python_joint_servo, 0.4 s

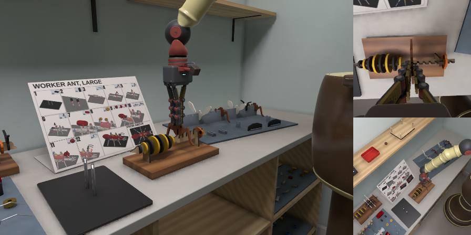R joints -59 29 38 76 0 37 38, 348 532 139, 0 0 -100, 36 -93 0, 5. Torso joints 352. Base. Camera -431 849 338, 90 -36 -23, -37 -93 0
arm.servo_j([-1.032, 0.511, 0.668, 1.319, 0.000, 0.642, 0.669])
arm.gripper.move(0.005)
torso.move(0.352)
base.move(0.000, 0.000, 0.000)

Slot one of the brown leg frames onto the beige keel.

arm.servo_j([-1.031, 0.524, 0.672, 1.314, 0.001, 0.629, 0.667])
arm.gripper.move(0.000)
